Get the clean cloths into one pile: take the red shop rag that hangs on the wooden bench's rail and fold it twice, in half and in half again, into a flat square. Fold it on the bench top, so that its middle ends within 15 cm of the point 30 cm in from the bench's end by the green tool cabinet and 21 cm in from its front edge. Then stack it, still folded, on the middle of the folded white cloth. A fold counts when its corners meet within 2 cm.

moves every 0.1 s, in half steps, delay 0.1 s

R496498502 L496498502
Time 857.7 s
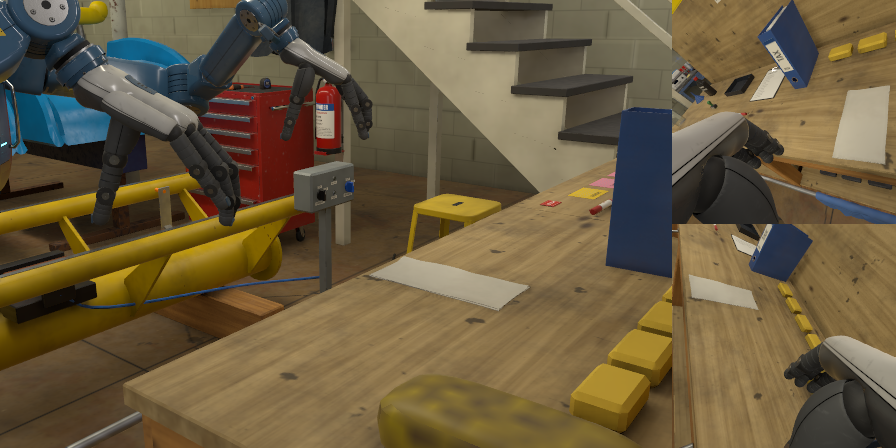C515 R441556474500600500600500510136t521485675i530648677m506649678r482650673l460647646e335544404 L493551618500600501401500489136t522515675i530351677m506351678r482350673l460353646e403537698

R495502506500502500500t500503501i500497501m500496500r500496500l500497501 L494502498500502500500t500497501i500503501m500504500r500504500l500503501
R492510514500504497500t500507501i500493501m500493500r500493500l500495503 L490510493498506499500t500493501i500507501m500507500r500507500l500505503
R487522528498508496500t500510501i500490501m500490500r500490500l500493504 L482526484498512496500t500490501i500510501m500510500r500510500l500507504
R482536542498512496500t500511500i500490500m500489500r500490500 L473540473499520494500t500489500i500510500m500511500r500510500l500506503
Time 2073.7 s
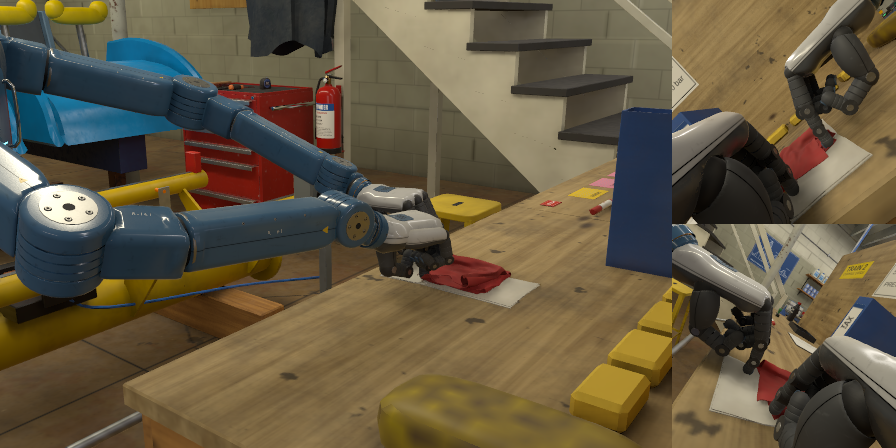C515 R539614563531590532573456552000t531564615i531583681m508563606r486557594l469554586e409562464 L544614596548583472438555556000t530438614i530426677m508453617r488456604l469445585e408543685

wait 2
R499496502
R500496500
R504496498
R505498496
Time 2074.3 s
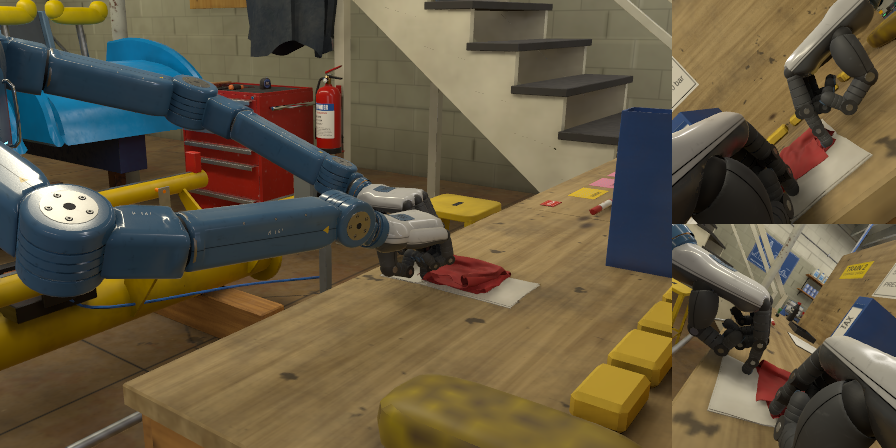C515 R540614563531590532573456552000t531564615i531583681m508563606r486557594l469554586e409562464 L544614596548583472438555556000t530438614i530426677m508453617r488456604l469445585e408543685

R506498495
R505498494
R502496497
R501496498
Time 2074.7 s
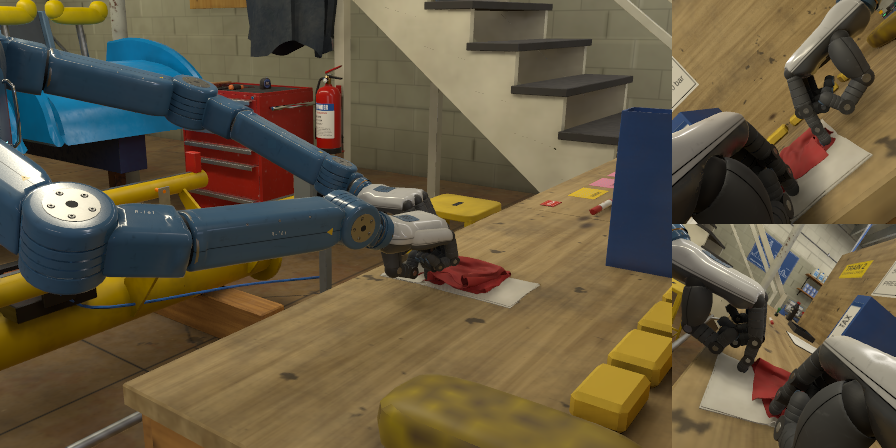C515 R541614561531590532573456552000t531564615i531583681m508563606r486557594l469554586e410562465 L544614596548583472438555556000t530438614i530426677m508453617r488456604l469445585e408543685

hold
R497498500
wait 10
R498498499
R501496496
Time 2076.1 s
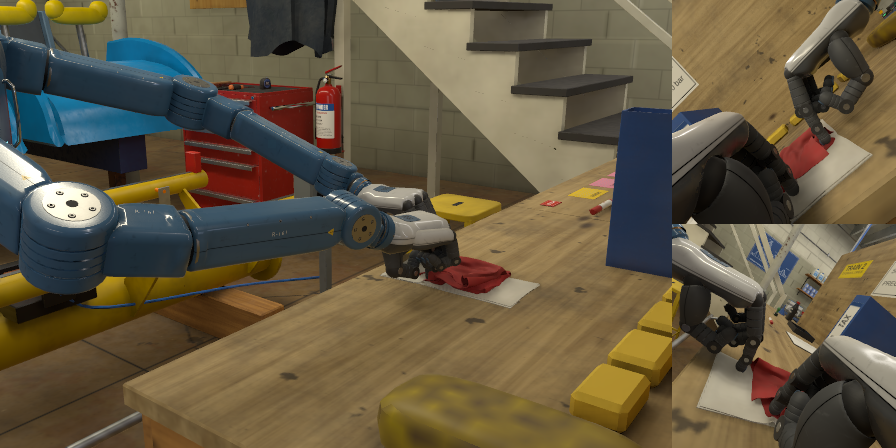C515 R542614561531590532573456552000t531564615i531583681m508563606r486557594l469554586e410561465 L544614596548583472438555556000t530438614i530426677m508453617r488456604l469445585e408543685

R502496494
R504496495
R502496497
R500496497
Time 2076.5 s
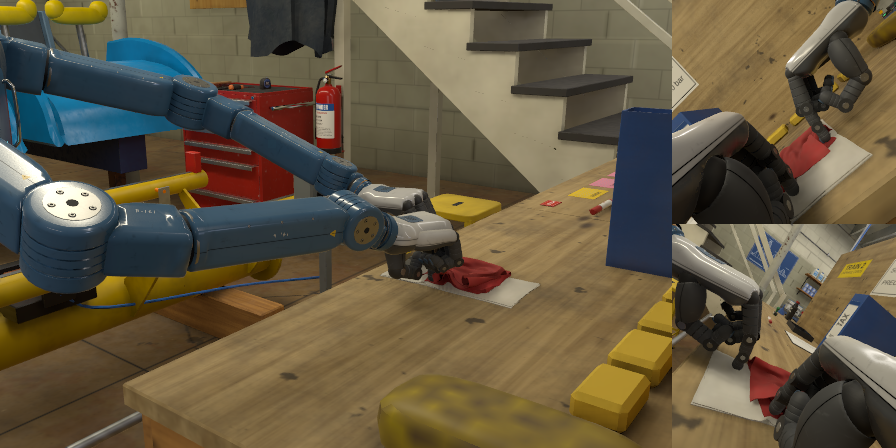C515 R543614559531590532573456552000t531564615i531583681m508563606r486557594l469554586e410561465 L544614596548583472438555556000t530438614i530426677m508453617r488456604l469445585e408543685

hold
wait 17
R496496502
R496494502
R496490502
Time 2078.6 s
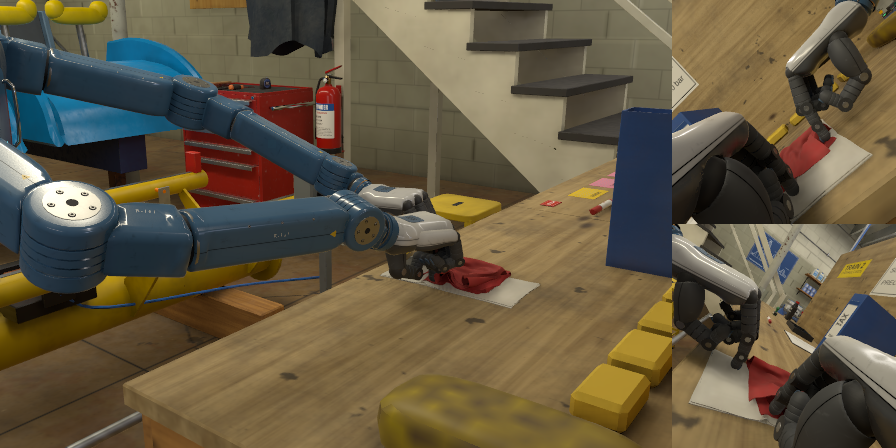C515 R543614559531590532573456552000t531564615i531583681m508563606r486557594l469554586e410561465 L544614596548583472438555556000t530438614i530426677m508453617r488456604l469445585e408543685

R496488502
R496488499
R496488499
R497490500
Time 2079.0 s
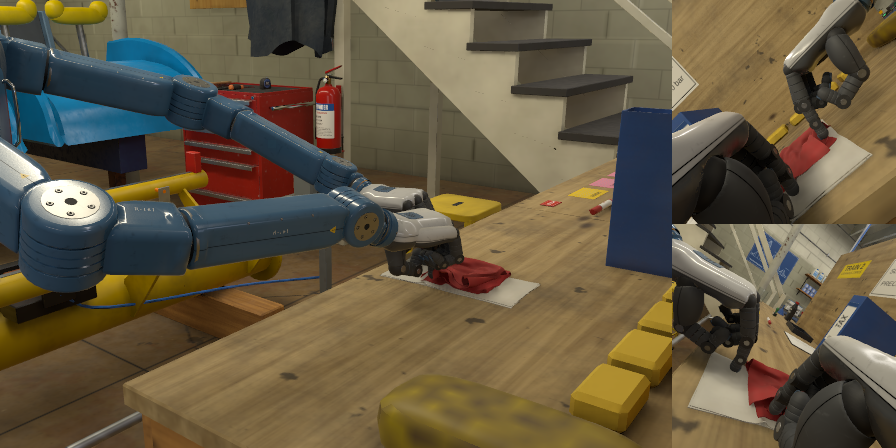C515 R543612559531590532573456552000t531564615i531583681m508563606r486557594l469554586e410560464 L544614596548583472438555556000t530438614i530426677m508453617r488456604l469445585e408543685

R496492502
hold
hold
hold
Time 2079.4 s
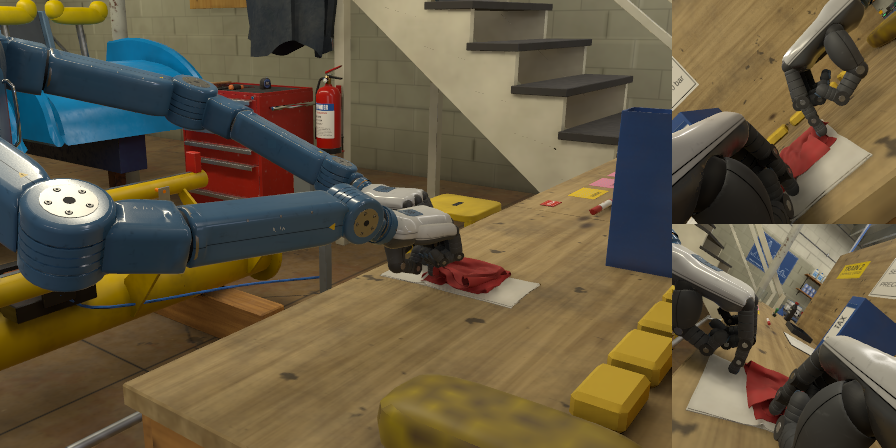C515 R542611559531590532573456552000t531564615i531583681m508563606r486557594l469554586e410560464 L544614596548583472438555556000t530438614i530426677m508453617r488456604l469445585e408543685

L499502502
L499498502
L500492503
L502486501
L506484502
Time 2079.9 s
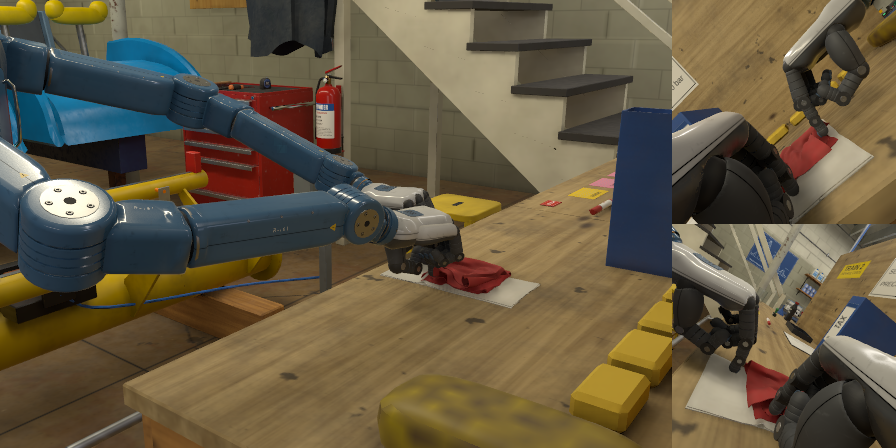C515 R543611559531590532573456552000t531564615i531583681m508563606r486557594l469554586e410560464 L544613596548583472438555556000t530438614i530426677m508453617r488456604l469445585e408542685

L508486503
L508494503
L509502501
L506510502
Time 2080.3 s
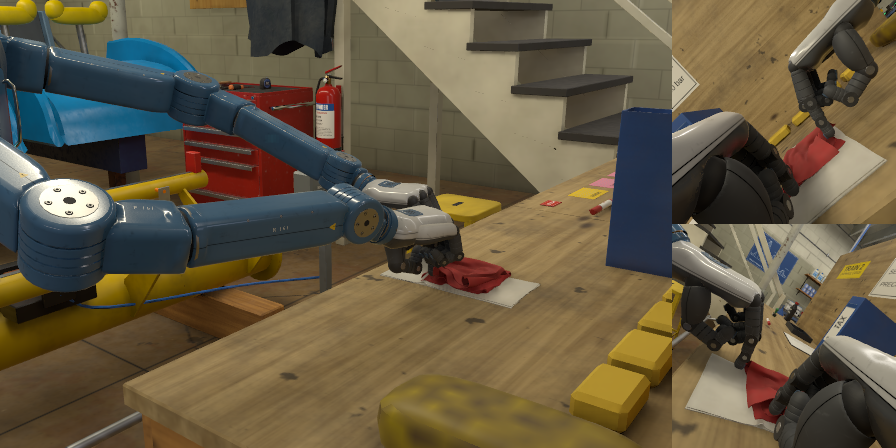C515 R543611559531590532573456552000t531564615i531583681m508563606r486557594l469554586e410560464 L546612597548583472438555556000t530438614i530426677m508453617r488456604l469445585e409540684

L500512503
L498510503
L497504500
hold
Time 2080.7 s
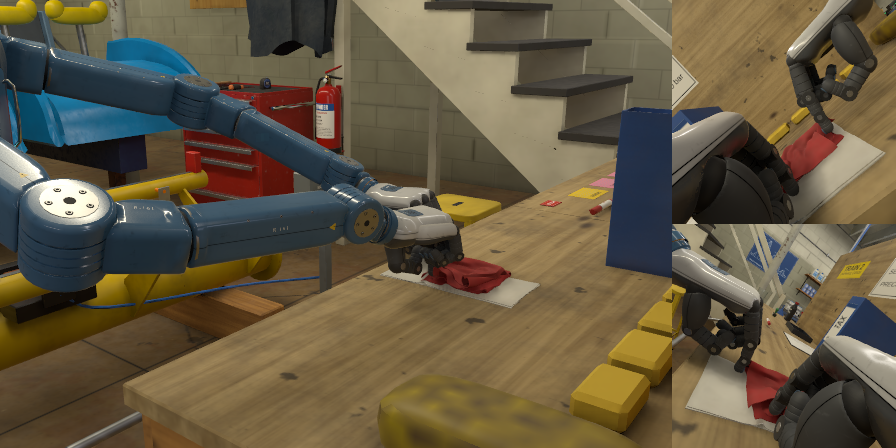C515 R543611559531590532573456552000t531564615i531583681m508563606r486557594l469554586e410560464 L547614597548583472438555556000t530438614i530426677m508453617r488456604l469445585e409542682

hold
hold
L496504502
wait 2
R498498503 L497504500
hold
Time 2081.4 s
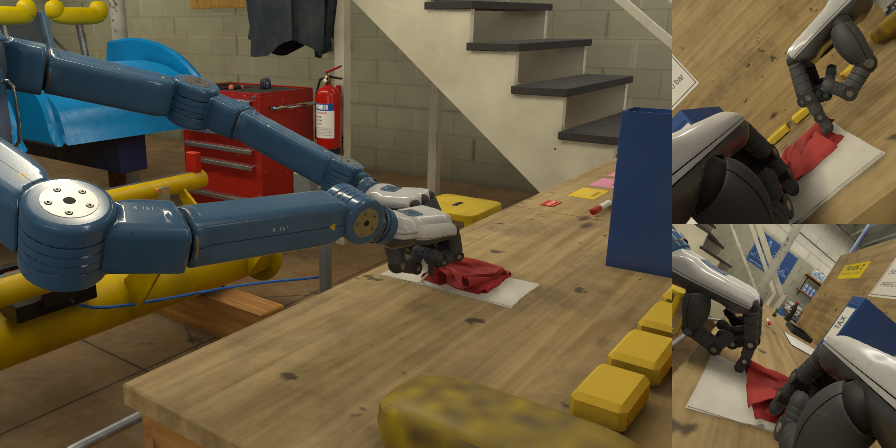C515 R543611559531590532573456552000t531564615i531583681m508563606r486557594l469554586e410560464 L547614597548583472438555556000t530438614i530425677m508453617r488456604l469445585e409542682

R498502506
R498504506
R498506506
R499508504
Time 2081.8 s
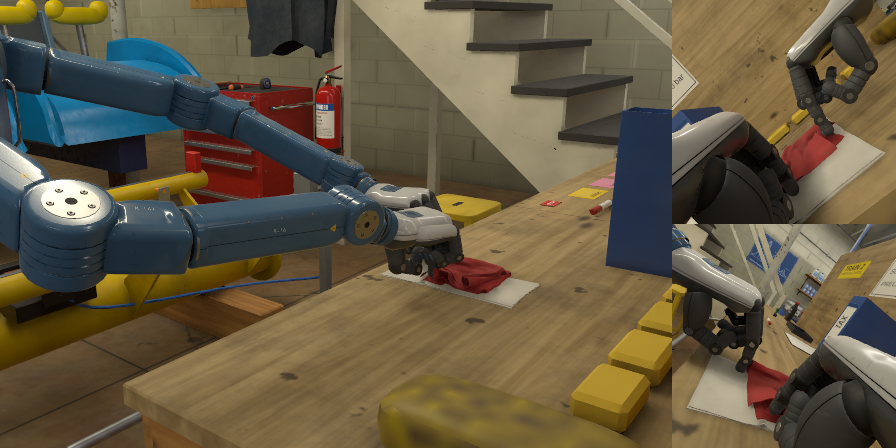C515 R543612560531590532573456552000t531564615i531583681m508563606r486557594l469554586e410560465 L547614597548583472438555556000t530438614i530426677m508453617r488456604l469445585e409542681

R498508503
R496508505
R496504505
R496502502
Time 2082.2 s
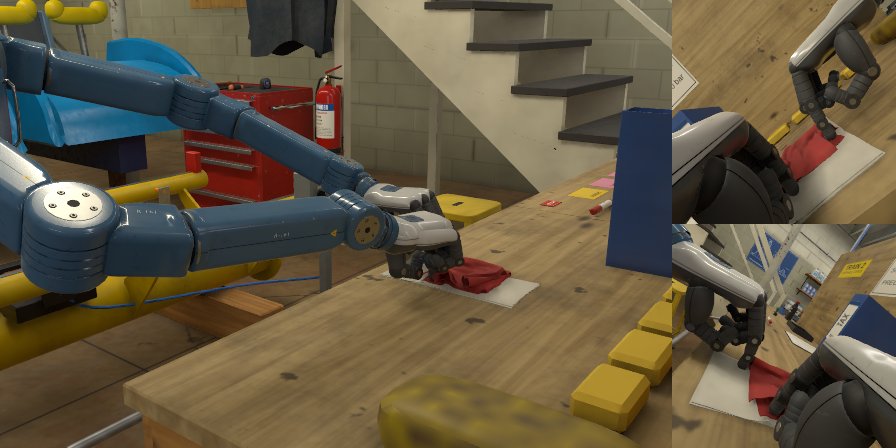C515 R543614560531590532573456552000t531564615i531583681m508563606r486557594l469554586e410561466 L547614597548583472438555556000t530438614i530426677m508453617r488456604l469445585e409542682

R496502502
hold
hold
hold
hold
R496500502
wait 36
R494500501
R493500500
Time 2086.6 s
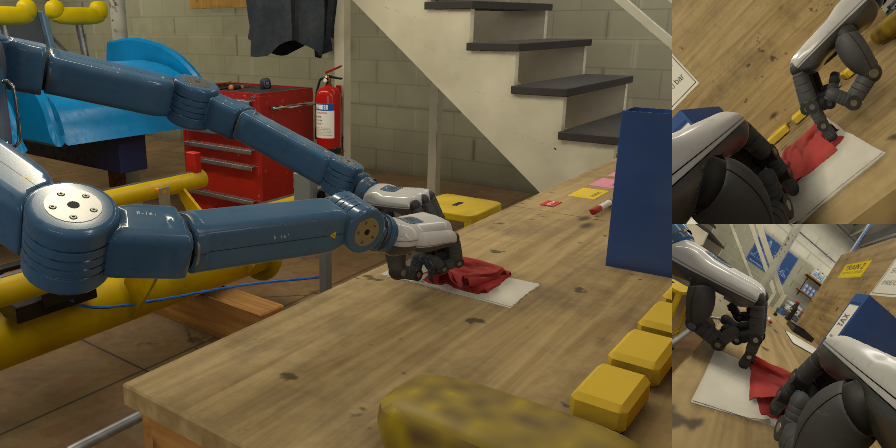C515 R543614560531589532573456552000t531564615i531583681m508563606r486557594l469554586e410562466 L547614597548583472438555556000t530438614i530425677m508453617r488456604l469445585e409542681

R491500499
R490500497
R490500497
R492500497
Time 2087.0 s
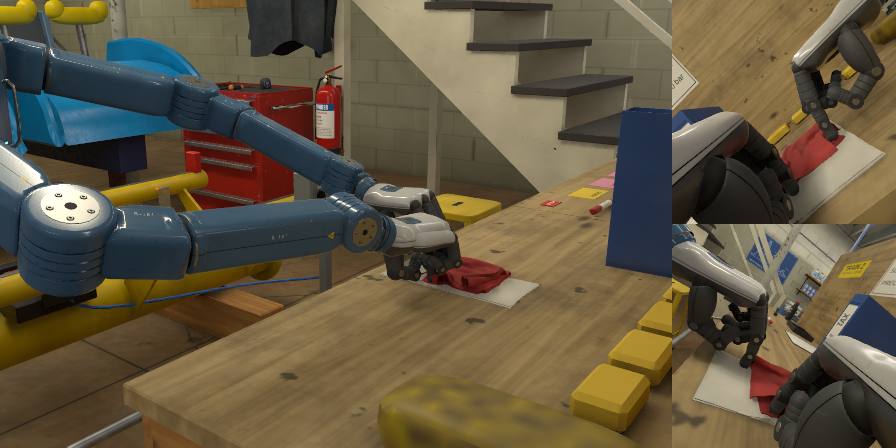C515 R542615560531589532573456552000t531564615i531584681m508563606r486557594l469554586e409562464 L547614597548583472438555556000t530438614i530425677m508453617r488456604l469445585e409542681

R494500498
hold
hold
hold
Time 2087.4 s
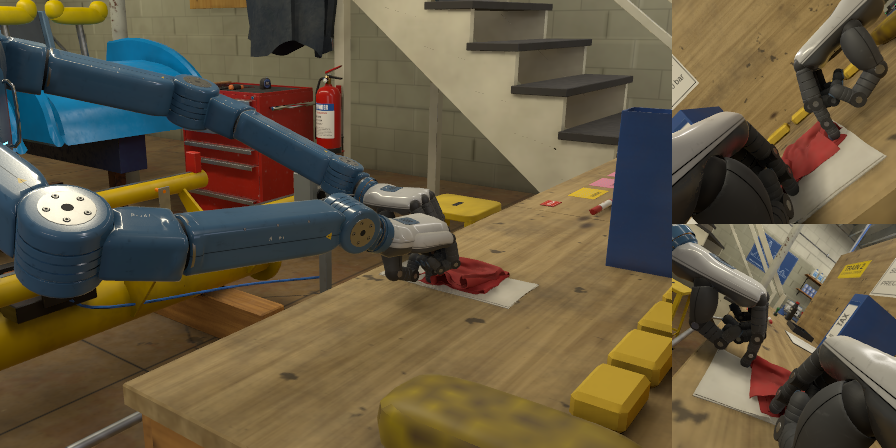C515 R541615559531589532573456552000t531564615i531585681m508563606r486557594l469554586e409562464 L547614597548583472438555556000t530438614i530425677m508453617r488456604l469445585e409542681

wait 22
R496500499
hold
R495500496
R494498495
R494498495
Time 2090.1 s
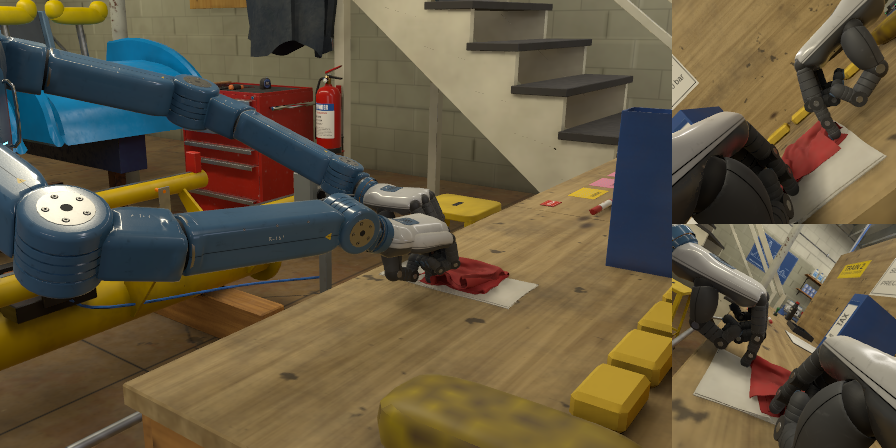C515 R541615559531589532573456552000t531564615i531585681m508563606r486557594l469554586e408562463 L547614597548583472438555556000t530438614i530425677m508453617r488456604l469445585e409542681

R494500495
R494500495
R494500495
R495500496e506494505
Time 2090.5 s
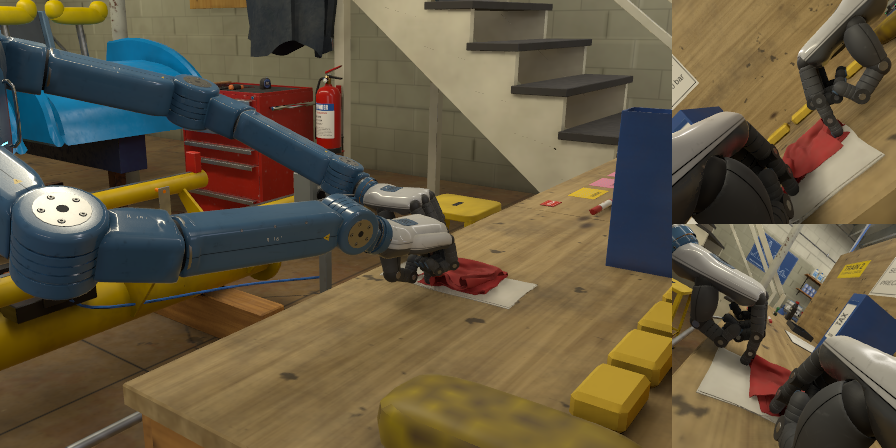C515 R540615557531589532573456552000t531564615i531585681m508563606r486557594l469554586e408562462 L547614597548583472438555556000t530438614i530425677m508453617r488456604l469445585e409542681

Ri499498499e507494507
R497498498
Ri499497499
Ri500495499
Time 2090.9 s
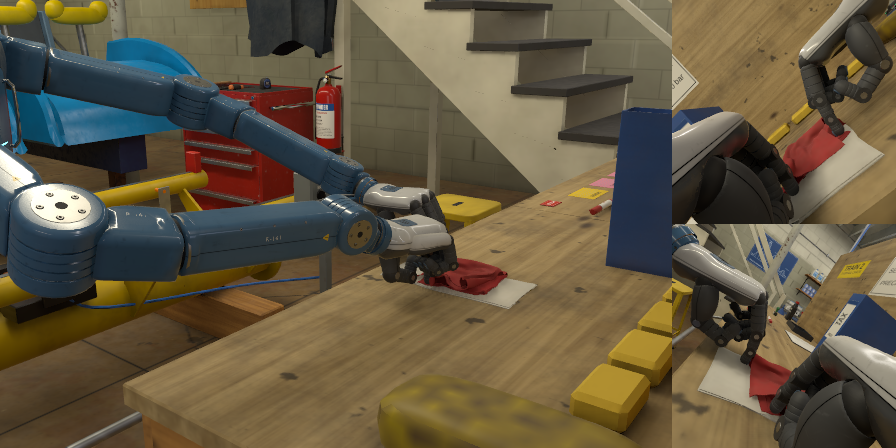C515 R540615557531589532573456552000t531564615i530585681m508563606r486557594l469554586e408561461 L547614597548583472438555556000t530438614i530425677m508453617r488456604l469445585e409542681

hold
hold
Ri500497499
hold
hold
Ri499496499
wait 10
R496500499
hold
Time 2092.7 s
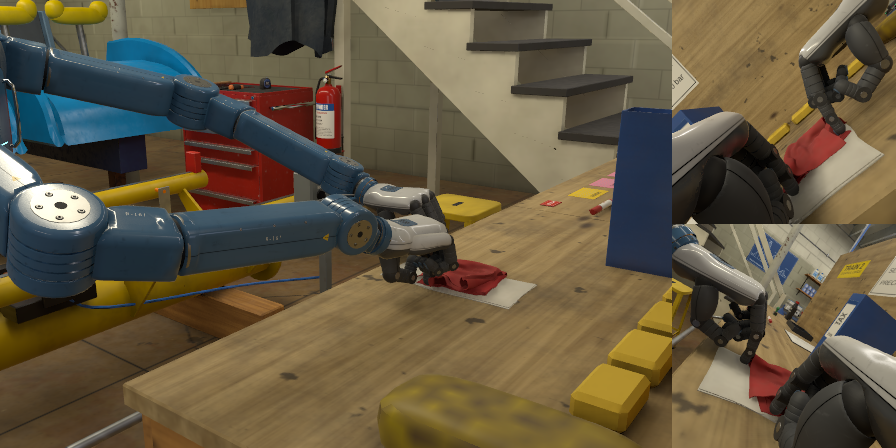C515 R540615557531589532573456552000t531564615i530583680m508563606r486557594l469554586e408561461 L547614597548583472438555556000t530438614i530425677m508453617r488456604l469445585e409542681

R495500496
R494500495
R492500494
R492500494
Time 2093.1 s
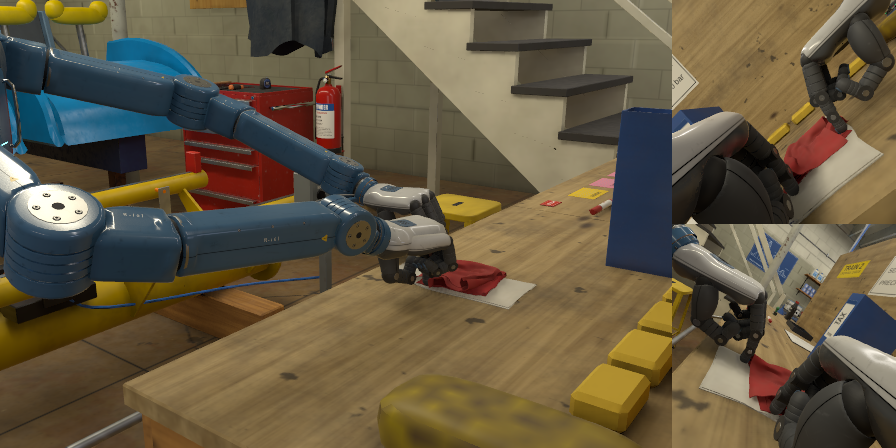C515 R539615555531589532573456552000t531564615i530583681m508563606r486557594l469554586e407561460 L547614597548583472438555556000t530438614i530425677m508453617r488456604l469445585e409542681

R492500497
R494500498
hold
hold
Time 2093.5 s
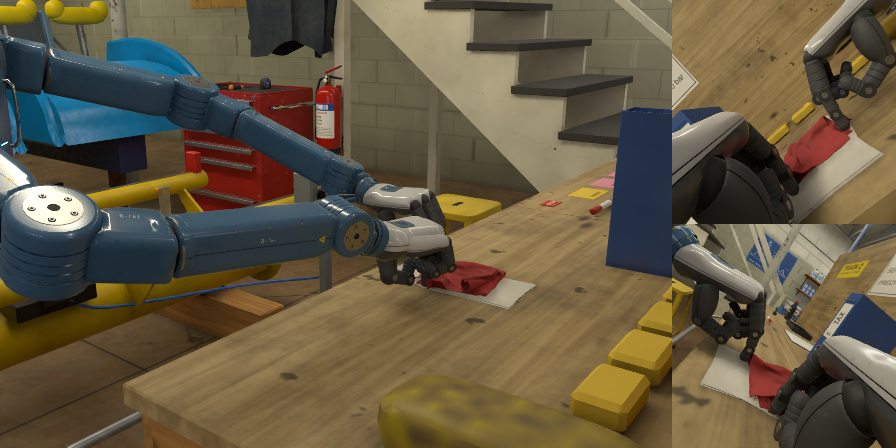C515 R539615554531589532573456552000t531564615i530583681m508563606r486557594l469554586e406561459 L547614597548583472438555556000t530438614i530425677m508453617r488456604l469445585e409542681

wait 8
R498502503
hold
hold
hold
L496500502
L496494502
L493486503
L490476503
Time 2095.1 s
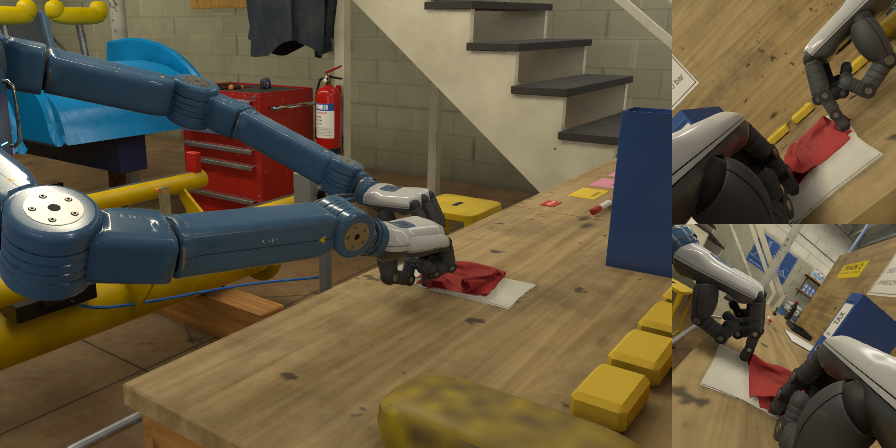C515 R539615554531589532573456552000t531564615i530583680m508563606r486557594l469554586e406561459 L547613597548583472438555556000t530438614i530425677m508453617r488456604l469445585e409542682

L493472500
L493472493
L493480485
L495484479
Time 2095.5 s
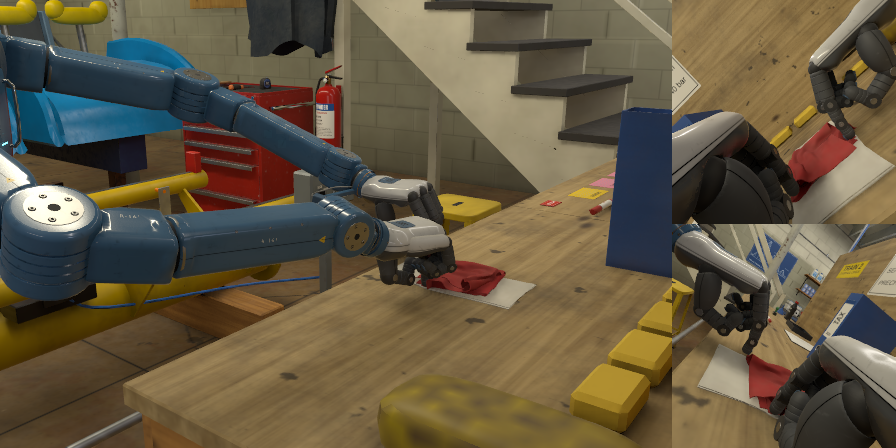C515 R539615554531589532573456552000t531564615i530583680m508563606r486557594l469554586e406561459 L546609596548583472438555556000t530438614i530426677m508453617r488456604l469445585e409538684

L497486473
L497486473
L497490473
L498494472
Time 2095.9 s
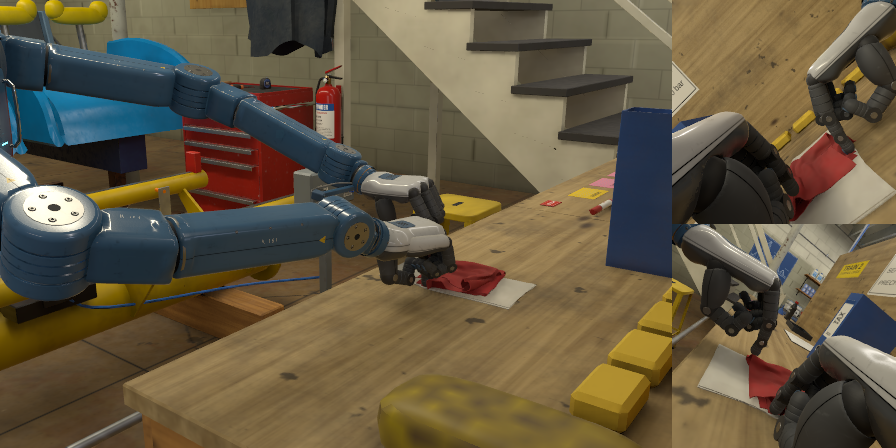C515 R539615554531589532573456552000t531564615i530583680m508563606r486557594l469554586e406561459 L546606591548583472438555556000t530438614i530426677m508453617r488456604l469445585e411535682

L501500474
L503504475
L504506474
L504508474
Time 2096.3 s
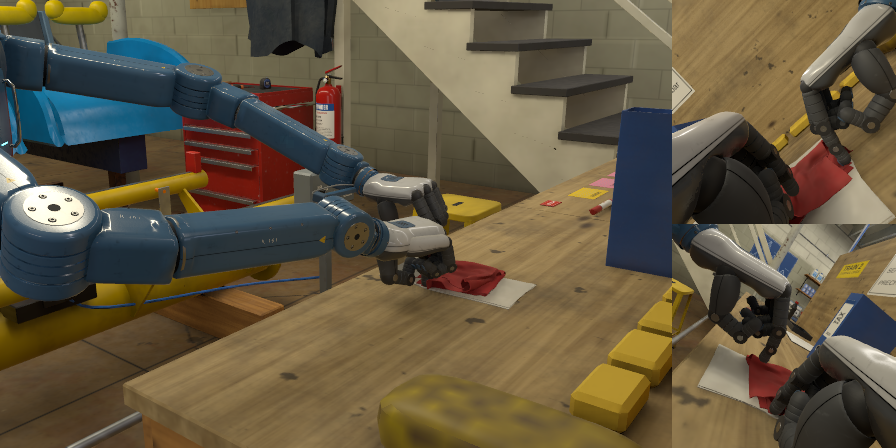C515 R539615554531589532573456552000t531564615i530583680m508563606r486557594l469554586e406561459 L547606585548583472438555556000t530438614i530426677m508453617r488456604l469445585e412535677

L502514480
L501518486
L499520494
L500520497
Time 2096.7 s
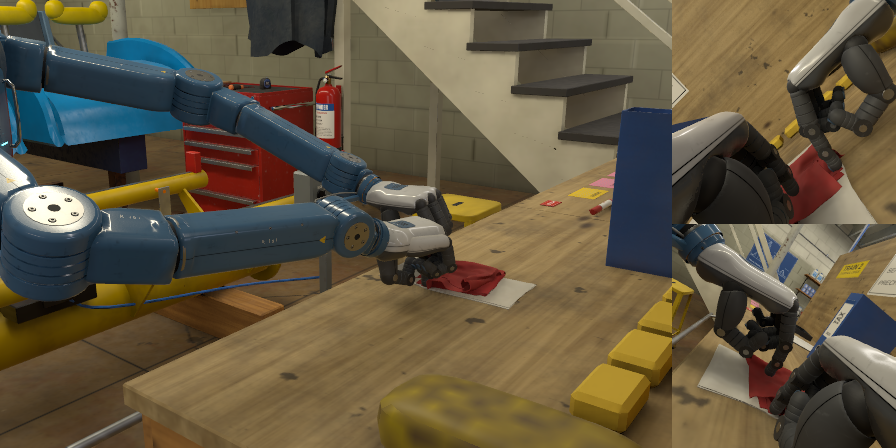C515 R539615554531589532573456552000t531564615i530583680m508563606r486557594l469554586e406561459 L548610580548583472438554557000t530438614i530426677m508453617r488456604l469445585e414538671

L500516500
L497510500
hold
hold
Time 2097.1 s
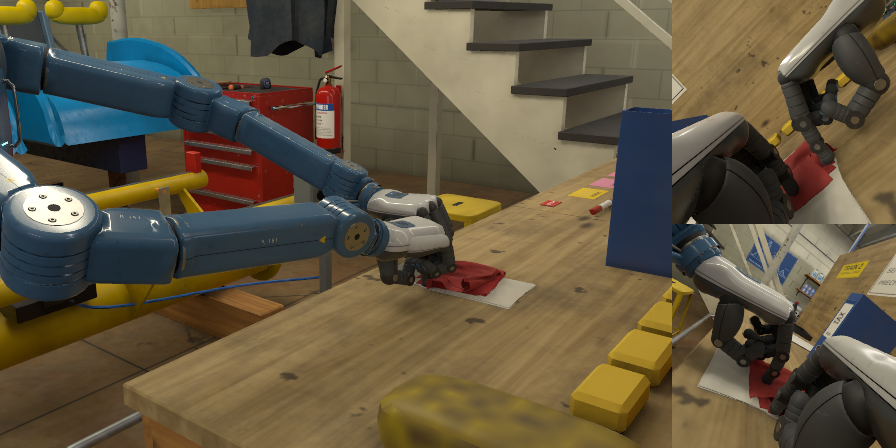C515 R539615554531589532573456552000t531564615i530583680m508563606r486557594l469554586e406561459 L549613579548583472438555556000t530438614i530426677m508453617r488456604l469445585e413542669

hold
L498502503
L499502504
L503500507
L503500510
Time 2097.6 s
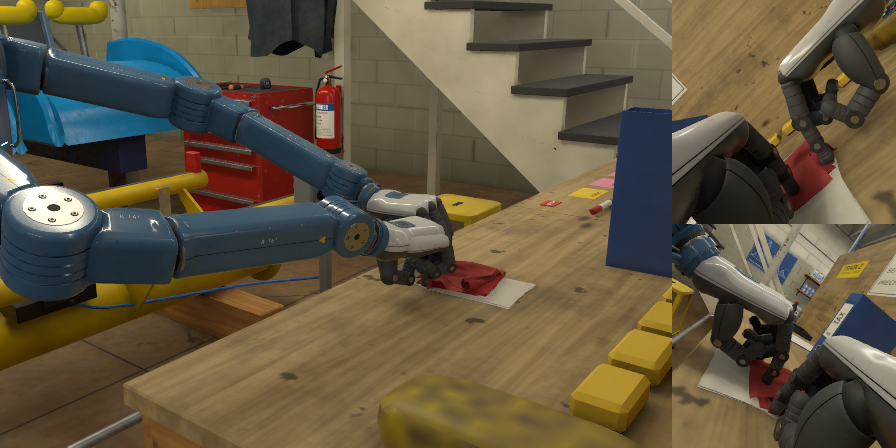C515 R539615554531589532573456552000t531564615i530583680m508563606r486557594l469554586e406561459 L549613579548583472438555556000t530438614i530426677m508453617r488456604l469445585e413542669

L503500510
L503498510
L503498510
L501498508
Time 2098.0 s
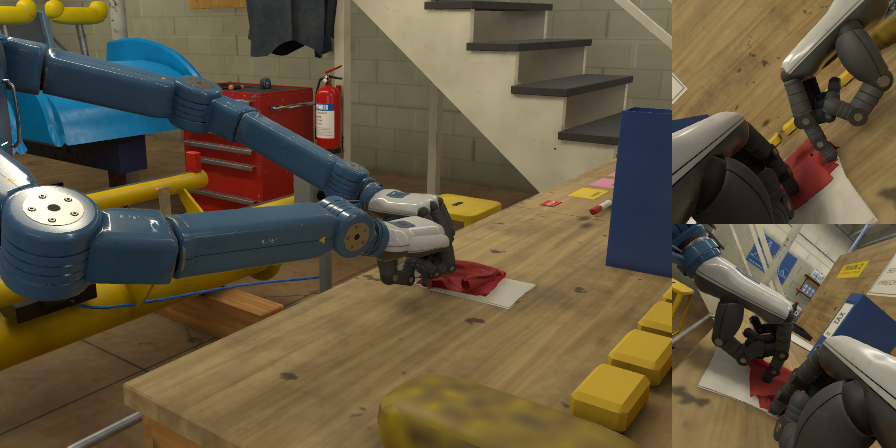C515 R539615554531589532573456552000t531564615i530583681m508563606r486557594l469554586e406561459 L550613580548583472438555556000t530438614i530425677m508453617r488456604l469445585e413542669

hold
hold
L498500503
hold
